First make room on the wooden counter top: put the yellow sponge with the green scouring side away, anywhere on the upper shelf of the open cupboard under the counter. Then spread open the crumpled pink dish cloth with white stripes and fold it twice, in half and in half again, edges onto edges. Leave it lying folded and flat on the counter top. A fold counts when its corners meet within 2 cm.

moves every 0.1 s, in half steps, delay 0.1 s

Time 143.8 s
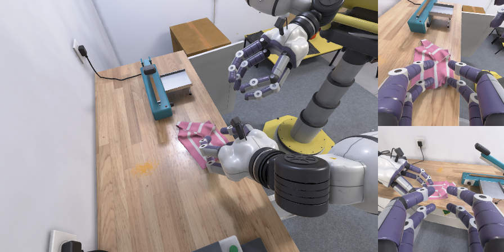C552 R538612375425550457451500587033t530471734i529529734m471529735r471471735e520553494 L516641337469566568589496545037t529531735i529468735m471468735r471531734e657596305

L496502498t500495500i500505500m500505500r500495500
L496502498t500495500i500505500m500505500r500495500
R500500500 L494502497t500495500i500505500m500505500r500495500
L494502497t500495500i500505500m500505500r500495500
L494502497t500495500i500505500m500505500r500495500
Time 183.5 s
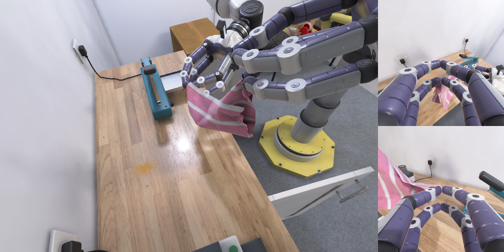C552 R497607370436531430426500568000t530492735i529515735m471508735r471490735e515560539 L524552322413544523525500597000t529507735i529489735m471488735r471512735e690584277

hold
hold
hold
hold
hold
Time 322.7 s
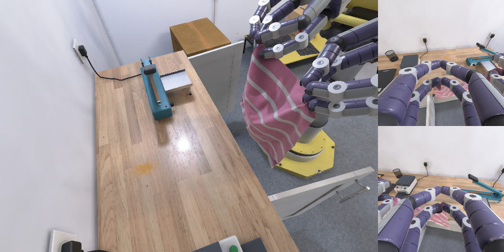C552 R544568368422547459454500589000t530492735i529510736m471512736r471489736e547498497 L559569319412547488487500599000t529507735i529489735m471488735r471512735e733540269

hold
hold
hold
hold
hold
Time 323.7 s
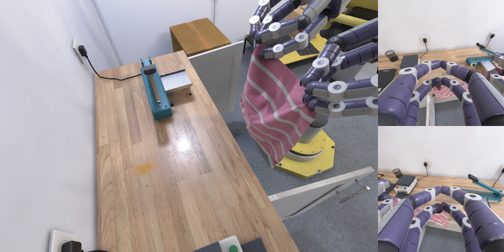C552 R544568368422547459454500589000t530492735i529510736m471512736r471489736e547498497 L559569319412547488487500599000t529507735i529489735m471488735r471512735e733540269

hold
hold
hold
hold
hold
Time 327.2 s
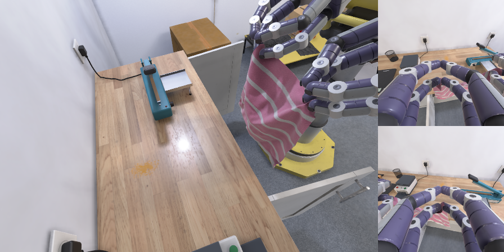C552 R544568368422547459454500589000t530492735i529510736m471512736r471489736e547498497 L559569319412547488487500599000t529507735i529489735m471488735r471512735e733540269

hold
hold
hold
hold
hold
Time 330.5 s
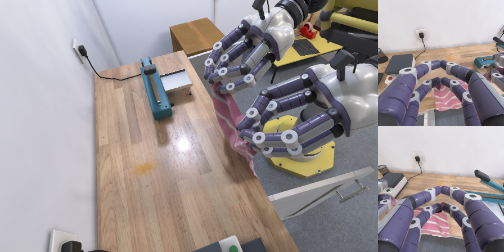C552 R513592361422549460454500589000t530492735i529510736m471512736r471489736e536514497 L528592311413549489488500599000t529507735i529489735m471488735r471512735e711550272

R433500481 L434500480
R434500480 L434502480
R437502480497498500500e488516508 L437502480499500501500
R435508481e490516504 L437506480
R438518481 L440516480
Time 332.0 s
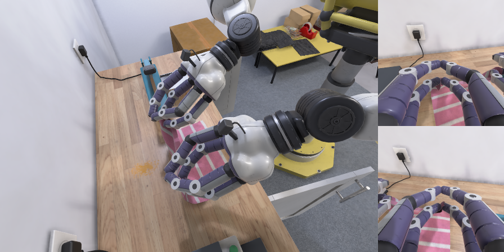C552 R469615347423550461454499589000t530492735i529510736m471512736r471489736e526534492 L485615297414551490488500599000t529507735i529489735m471488735r471512735e674563289

R457550486 L454550486
R457548486 L457550486
R457548486 L457548486
R455548487 L455548485
R457548486e495534486 L455546485
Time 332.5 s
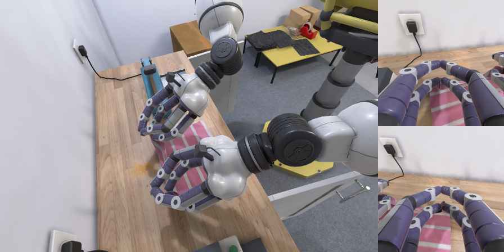C552 R458628343423551461454499589000t530492735i529510736m471512736r471489736e524544487 L473628294414551490489499599000t529507735i529489735m471488735r471512735e663574297

R461542488e496532484 L461542485
R469534491e496528490 L469534488
R483518497e497514497 L482518492
hold
hold
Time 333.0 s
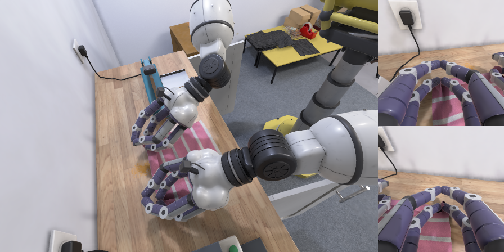C552 R450637341423550460454500589000t530492735i529510736m471512736r471489736e523551483 L465637291414550490488499599000t529507735i529489735m471488735r471512735e655583307

hold
hold
hold
R500500500
L500500500
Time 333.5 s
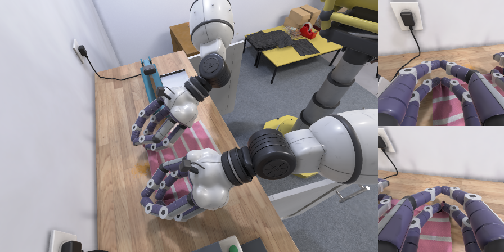C552 R450637341423550460454500589000t530492735i529510736m471512736r471489736e523551484 L465637291414550489488500599000t529507735i529489735m471488735r471512735e655582307

hold
hold
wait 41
R500496500 L500496500
R503476503 L503476503
R507454504 L507454504
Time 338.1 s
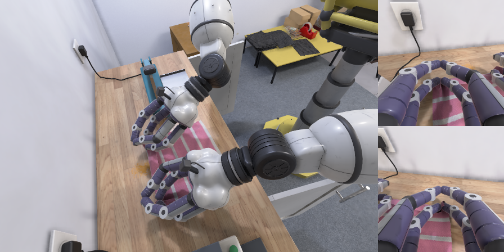C552 R450637341423550460454500589000t530492735i529510736m471512736r471489736e523551484 L465637291414550489488500599000t529507735i529489735m471488735r471512735e655582307

R511436506 L514436506
R515432508e508456517 L518434510
R525440512e508456520 L529438514
R538446517e506460521 L542446518
R552456520e506464521 L554454523
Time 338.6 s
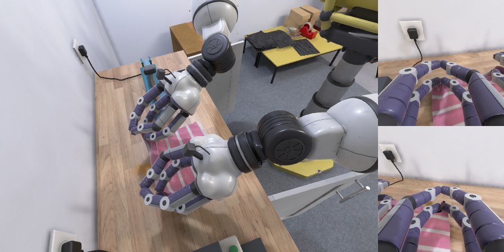C552 R453622343423550460453500588000t530492735i529510736m471512736r471489736e524542488 L469622293414549489487500599000t529507735i529489735m471488735r471512735e659573302

R557468523e506468521 L560468526e552458456
R562482524e505474520 L564482527
R562488524e505476514 L564488527
R564492525e505478511 L567494527
R566500526e504484510 L570502528
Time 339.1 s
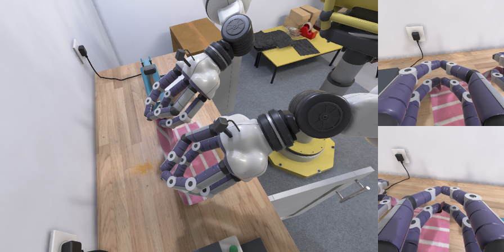C552 R468614349423549459453500588000t530492735i529510736m471512736r471489736e525534495 L485613300413549488487501599000t529507735i529489735m471488735r471512735e673563290

R563510526e504488504 L567512527
R562520524e503492500 L564520527
R559530522e502498496 L561530527
R555540520e500506492 L556540524
R549550520e499512487 L550552521
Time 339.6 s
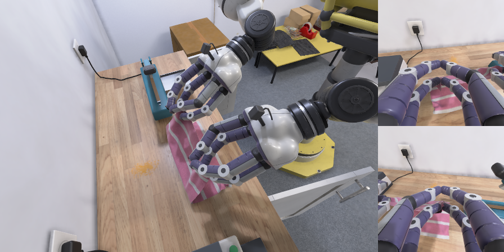C552 R485616356423549459453500588000t530492735i529510736m471512736r471489736e526532498 L503616307413549488487500599000t529507735i529489735m471488735r471512735e687563281

R543556517e498516483 L543556520
R539560515e495522480 L542560518
R535562514e495524480 L536564515
R528558512e496524481 L528558512
R521548508e496522484 L521548511
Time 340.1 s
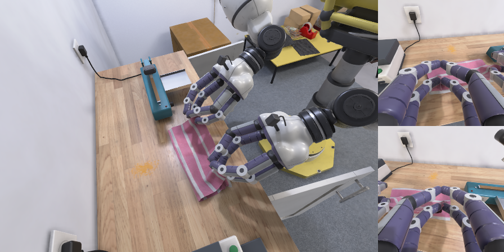C552 R497630361423550459453500588000t530492735i529510736m471512736r471489736e524537495 L515630312414549489487500599000t529507735i529489735m471488735r471512735e694572275

R511526503e499512487 L511526506
R504508502
hold
hold
hold
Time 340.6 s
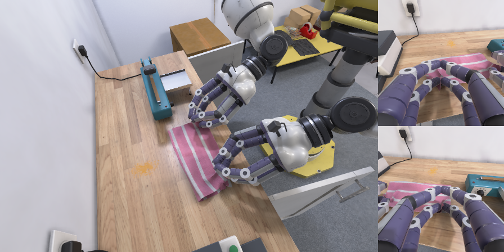C552 R500637362423550460454500589000t530492735i529510736m471512736r471489736e524540492 L517637313414549489488500599000t529507735i529489735m471488735r471512735e696577274

hold
hold
hold
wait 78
R499510501495500510500 L496508501
R497520503489500521500 L492518500
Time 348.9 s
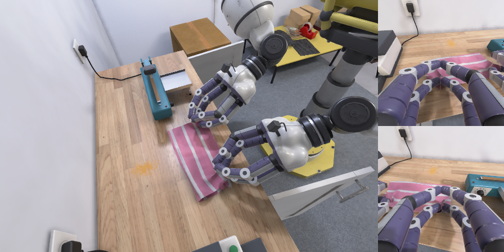C552 R499636362423549460454500589000t530492735i529510736m471512736r471489736e524540492 L517637313414550489488500599000t529507735i529489735m471488735r471512735e696576274

R497528506487500524500 L489524500
R497524506488500522500 L489520500
R498512504492500515500 L494510503
hold
hold
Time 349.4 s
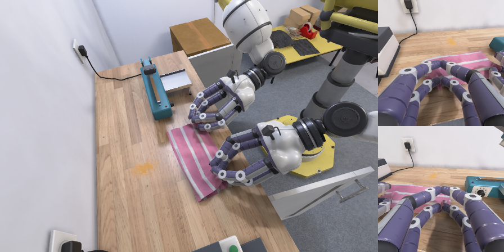C552 R498640363416532456453501588000t530492735i529510736m471512736r471489736e523548487 L515641314414550489488500599000t529507735i529489735m471488735r471512735e694579275

hold
R500502500
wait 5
R500500503i500455474m500456474r500543475 L500500497m500542476
R497500506t500519489i500469482m500469482r500530483 L502500493t500483490i500529484m500529484r500470484
R497500508t500497496i500497493m500496493r500504494 L502500490t500505497i500503495m500504495r500496495
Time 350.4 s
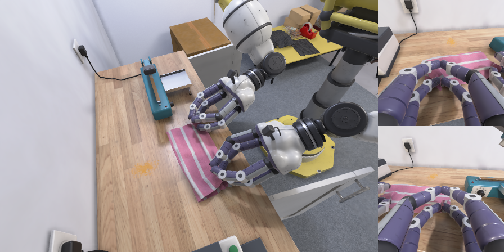C552 R498641363416532456454500589000t530492735i529510736m471512736r471489736e523548487 L515641313414550489488500599000t529507735i529489735m471488735r471512735e694579275

R495500510t500484499i500516498m500514498r500485499 L503502489t500516499i500485499m500486499r500514499
R497500511t500481500i500519500m500518499r500482500 L503502489t500519501i500482501m500482500r500517500
R495500510t500485502m500518502r500482502 L503500489t500515502m500482502r500518501
R497500508m500508501r500493501e501492504 L503500492m500492501r500514501
R496500507m500501500 L503500492
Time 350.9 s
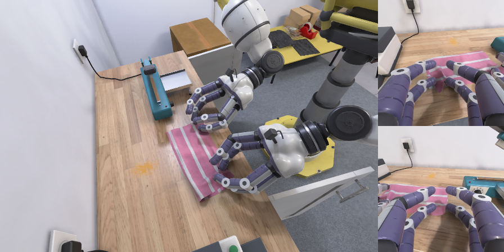C552 R497641366416532456453500589030t530472734i529527734m471530734r471470735e522548489 L516641311414550489488500599030t529528734i529473735m471471734r471529734e695580274

Rm500499500r500501500 Lm500501500
Rr500501500
Lr500500501
Lr500498500
Lr500497500
Lr500496500
Lr500496500
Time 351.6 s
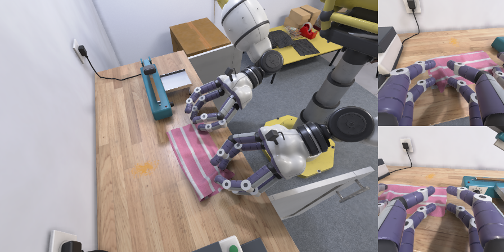C552 R497641366416532456454500589032t530471735i529529734m471529734r471471735e522547490 L516641310414550489488500599031t529529735i529472735m471471734r471533735e696579274

Lr500497500
Lr500497500
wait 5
R497500500
R494502500
R490502498
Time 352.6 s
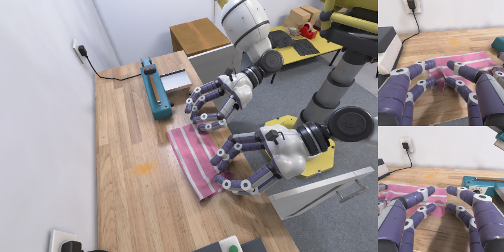C552 R497641366416532456454500589032t530471735i529529734m471529734r471471735e522547490 L516641310414550489488500599031t529529735i529472735m471471734r471529735e696579274

R490500498
R490500498
R492500500
Lr500499499
hold
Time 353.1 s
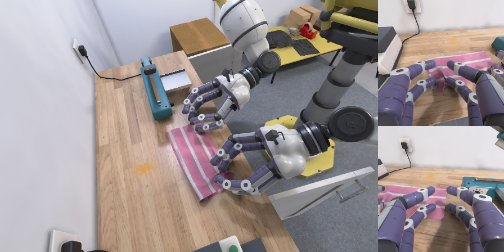C552 R494641366416532456454500589032t530471735i529529734m471529734r471471735e522547491 L516641310414550489488500599031t529529735i529472735m471471734r471529735e696579274

hold
hold
R499502499 Lr500501500
hold
R497502500
R496500501 Lr500501501
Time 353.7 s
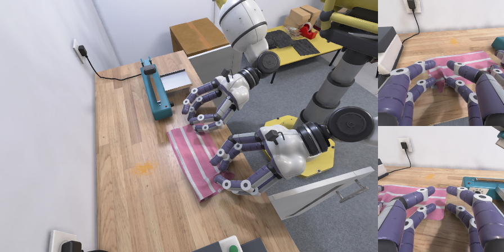C552 R494641366416532456454500589032t530471735i529529734m471529734r471471735e522548491 L516641310414550489488500599031t529529735i529472735m471471734r471528734e696579274

R494500500
R493500498
R493500498
hold
hold
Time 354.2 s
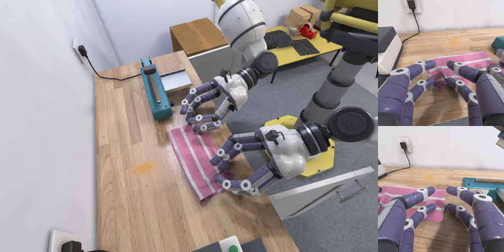C552 R492641366416532456454500589032t530471735i529529734m471529734r471471735e522548491 L516641310414550489488500599031t529529735i529472735m471471734r471529735e696579274

R500500500
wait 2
R500502500
hold
R499502499
hold
R496502498
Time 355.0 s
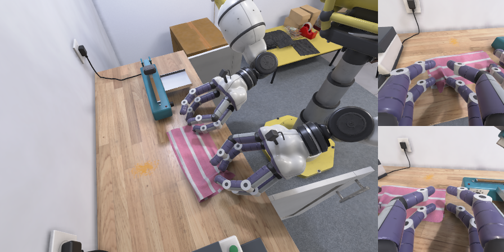C552 R492641366416532456454500589032t530471735i529529734m471529734r471471735e522548491 L516641310414550489488500599031t529529735i529472735m471471734r471529735e696579274

R493500498
R492500500
R492500500
hold
Lr500499500
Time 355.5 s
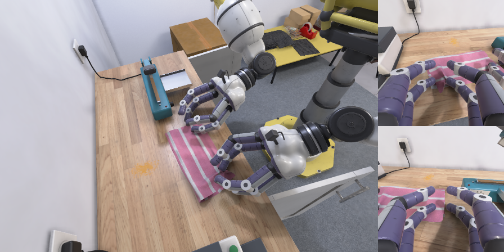C552 R491641365416532456454500589032t530471735i529529734m471529734r471471735e522548492 L516641310414550489488500599031t529529735i529472735m471471734r471529735e696579274

hold
hold
L500482500
L501466499500500503500
Rr500501500 L510462493500504508500e524494488
Re502500496 L520474486499510517500r500501500e550522477
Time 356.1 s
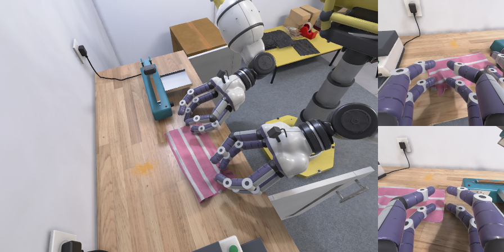C552 R490641366416532456453500589032t530471735i529529734m471529734r471471735e521548492 L517636310413548489488500599031t529529735i529472735m471471734r471528735e697578274

L527488480499514525500
L532502478499516528500
Rr500499500 L530506480499518528500e581610478
L527504480501516527500e572620489
L519504485501510518500
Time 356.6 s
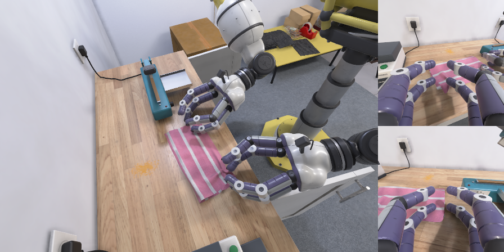C552 R490642366416532456453500588032t530471735i529529734m471529734r471471735e521548492 L523633306405530500500500600032t529529735i529472735m471471734r471529735e713592268

hold
R499500501
L499502501500498503500
hold
hold
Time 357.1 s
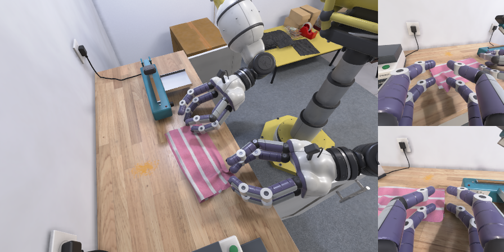C552 R490642365416532456453500589032t530471735i529529734m471529734r471471735e521548492 L525634304403524503503500600032t529529735i529472735m471471734r471529735e719602267

L501510499
L504522496e508528503
L504530493e508538506
L503528494e511540506
L503526494e507538507
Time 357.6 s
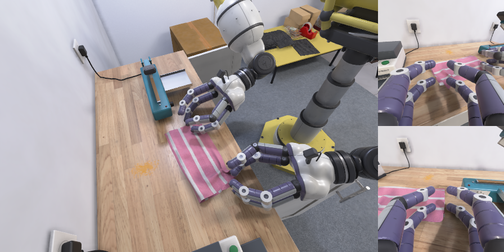C552 R490641365416532456453500589032t530471735i529529734m471529734r471471735e521548492 L526638304403524503503500600032t529529735i529472735m471471734r471529735e720607268

L504524496e508534506
L503516497e504522504
Le503512503
Rr500501500 L500502497e501508501
L499502493e504510502
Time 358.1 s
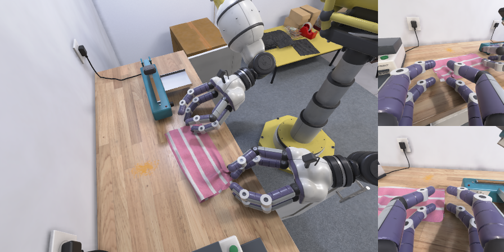C552 R490641366416532456454500589032t530471735i529529734m471529734r471471735e521548492 L526642303403524503503500600032t529529735i529472735m471471734r471529735e721613269

L500504489r500499500e504510502
L502502484e504508502
L502502482e508508500
L501502480e506506500
L501504480e506506500
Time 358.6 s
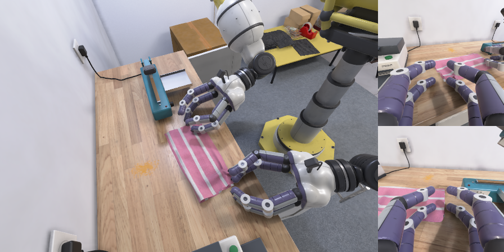C552 R490641365416532456453500589032t530471735i529529734m471529734r471472735e521548492 L526642299403524503503500600032t529529735i529472735m471471734r471529735e722615269

L502502482r500499499e506506500
Rr500499500 L502502484e504508502
L500502489e504510502
L500502494e501508501
Lr500499500e501506501
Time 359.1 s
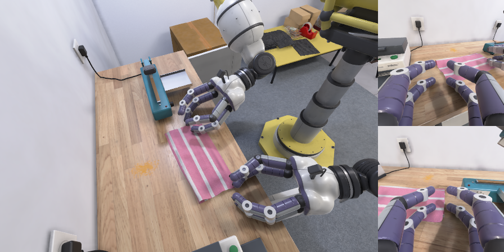C552 R490642365416532456454500589032t530471735i529529734m471529734r471471735e521548492 L527642296403524503503500600032t529529735i529472735m471471734r471529734e724616269

hold
Rr500501500
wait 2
L497502500
Le498510504
L496502498e497514506
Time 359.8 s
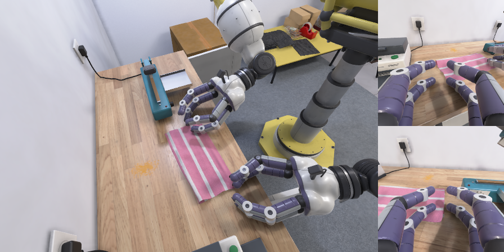C552 R490641365416532456454500589032t530471735i529529734m471529734r471471735e521548492 L527642295403524503503500600032t529529735i529472735m471471734r471529734e724617270

L494502500e497516506
L494502500r500499501e497516506
L496500498e497516506
L499488499r500500501e498512504
R500498500 L500476503e500500500
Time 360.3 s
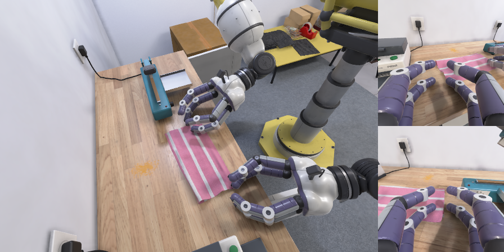C552 R490641366416532456454500589032t530471735i529529734m471529734r471471735e521548492 L526641295403524503503500600032t529529735i529472735m471471734r471528735e723620271

R500482500 L502466511r500501500e499494499
R504468502 L504466519e499494499
R517466503500502503500 L505472526e499502501
R529472508497502506500 L505476528
R538480508497504508500 L505480528
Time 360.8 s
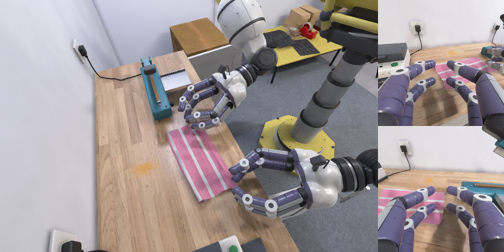C552 R492636366416532456454500589032t530471735i529529734m471529734r471471735e522545493 L526634299403524503503500600032t529529735i529472735m471471734r471529735e723620271

R539488510497504508500 L504482524
R539492510497504508500e509500469 L502490514
R536494510497504508500e509500469
R520496506497504506500 L500500500
hold
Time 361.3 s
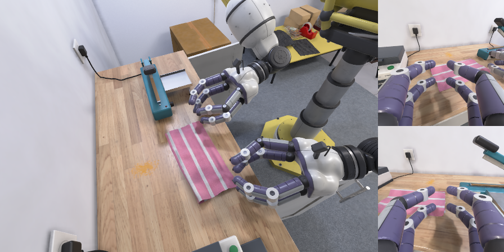C552 R502632369413525457455500589032t530471735i529529734m471529734r471472735e524544488 L527631304403524502503500600032t529529735i529472735m471471734r471529735e722621271

hold
R501500499
R501500499
hold
R503502497497506500500 L494504505
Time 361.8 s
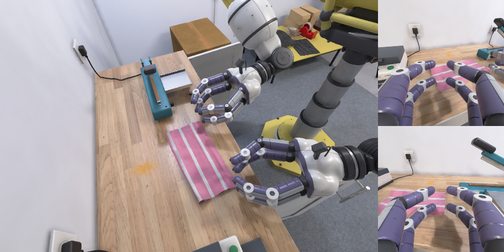C552 R503632369413524458456500590032t530471735i529529734m471529734r471472735e524545486 L527631303403524503503500600032t529529735i529472735m471471734r471529735e723621271

R510506490492512497500 L483510514
R515510483487518495500 L474518519
R516510482486520497500 L470520520
R519510482486520497500 L473518520
R518508481486520497500e523522437 L473518520
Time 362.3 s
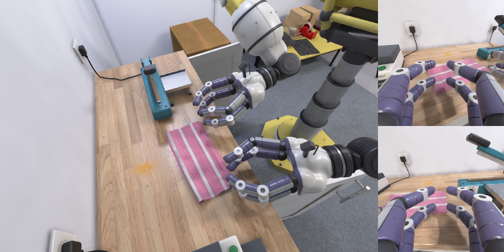C552 R505634367409524466467509594032t530471735i529529734m471529734r471472735e526551478 L522634307403524503503500600032t529529735i529472735m471471734r471529735e717623273

R515514483486520497500e529502437 L475520518
R513516482487518498500e536494433 L483522514
R509520489493512498500e533486447 L493524507
R500524492497506497500e522486468 L497524503
R494520497 L500520500
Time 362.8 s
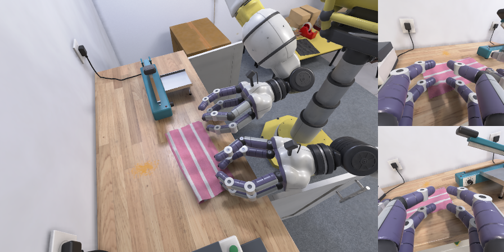C552 R508637363405523478483520596032t530471735i529529734m471529734r471472735e533552462 L517639311403524503503500600032t529529735i529472735m471471734r471529735e712628277

R493512498 L500510500
R493504498 Lr500500499
R490500498
R489500497
R489500497
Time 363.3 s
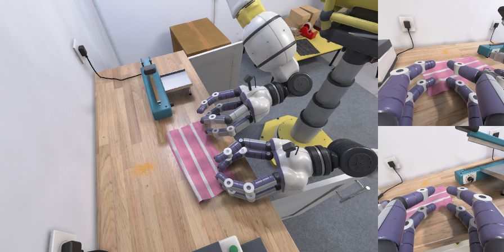C552 R506640363405524479484521597032t530471735i529529734m471529734r471472735e534552461 L517641311403524503503500600032t529529735i529472735m471471734r471528734e712630278

R489500497
R489500497 Lr500501500
R489500497
R490500495
R490500495
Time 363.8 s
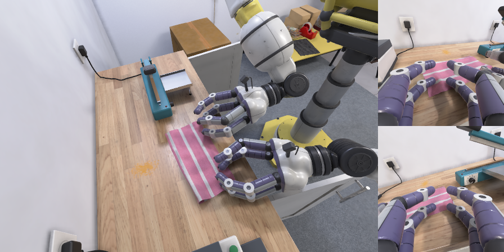C552 R504640362405524479484521597032t530471735i529529734m471529734r471472735e534552462 L517641311403524503503500600032t529529735i529472735m471471734r471529734e712630278

R492500497 Lm500500501r500500501
R494500500
hold
hold
L500504500r500501500
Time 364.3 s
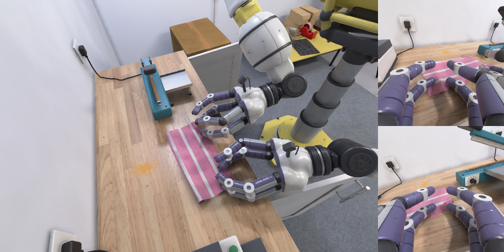C552 R502640361405524479484521597032t530471735i529529734m471529734r471472735e533552462 L517641311403524503503500600032t529529735i529472735m471471735r471529735e712630278

Lm500501500
R499500499
R496500498 Lm500501499
R494500497
R492502497 Lm500500499
R490502498
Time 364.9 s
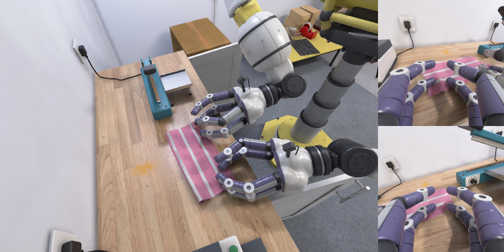C552 R501640361405524479484521596032t530471735i529529734m471529734r471472735e533552462 L517641311403524503503500600032t529529735i529472735m471472734r471529735e712630278

R490500498
R490500498
R492500497m500500501
hold
Lm500499501
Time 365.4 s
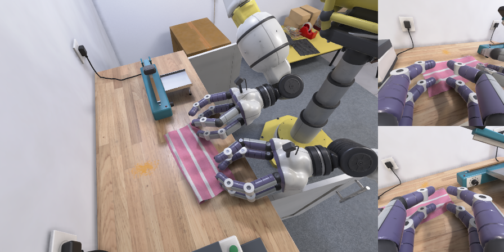C552 R499640360405524479484521597032t530471735i529529734m471529735r471472735e533552463 L517641311403524503503500600032t529529735i529472735m471472734r471529735e712630278

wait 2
R507494502
R515488508501498501500
R517484512508492503500
R512484516515488505500
R509482519518486505500
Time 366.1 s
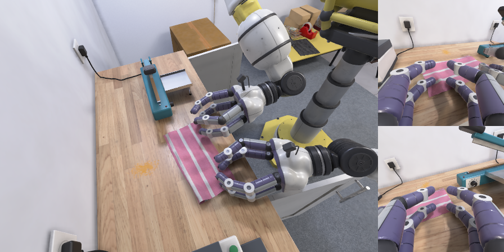C552 R501638361406523477481518596032t530471735i529529734m471529735r471472735e533550464 L517641311403524503503500600032t529529735i529472735m471471735r471529735e712630278

R508482517518484505500
R505484517518484505500
R504486516517488503500e502460523
R503492509e505474509
R503496503504498499500e503490503
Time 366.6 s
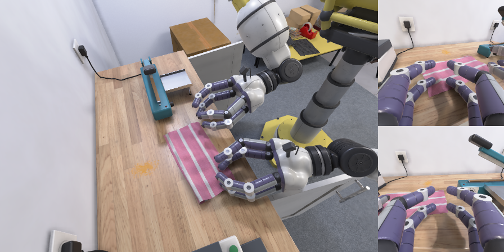C552 R503634366408523467467501594032t530471735i529529734m471529735r471472735e533540471 L517641311403524503503500600032t529529735i529472735m471471735r471529735e712630278

R500502500501500499500
hold
Lm500500499
hold
hold
